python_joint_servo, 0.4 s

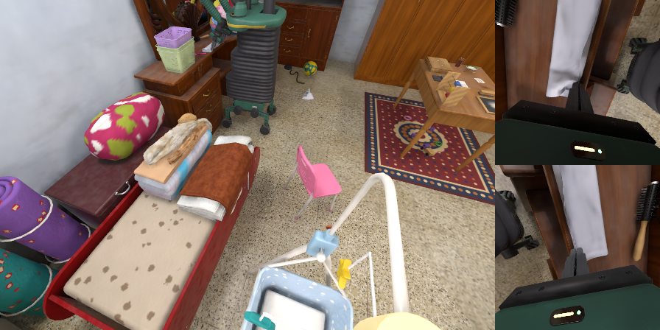R joints -27 68 -9 142 7 -54 -65, 358 -163 798, 47 -4 -88, 88 -8 47, 2. L joints 2 73 30 134 -150 59 61, 377 51 797, 46 -4 -89, -88 8 -46, 2. Torso joints 730. Base. Camera -514 2032 1579, 17 -63 -76, -96 -26 1
right.servo_j([-0.471, 1.186, -0.152, 2.478, 0.127, -0.948, -1.127])
right.gripper.move(0.002)
left.servo_j([0.038, 1.275, 0.521, 2.332, -2.612, 1.034, 1.059])
left.gripper.move(0.002)
torso.move(0.730)
base.move(0.000, 0.000, 0.000)

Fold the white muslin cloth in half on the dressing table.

right.servo_j([-0.452, 1.188, -0.127, 2.496, 0.138, -0.974, -1.161])
right.gripper.move(0.016)
left.servo_j([0.038, 1.281, 0.522, 2.355, -2.617, 1.059, 1.075])
left.gripper.move(0.016)
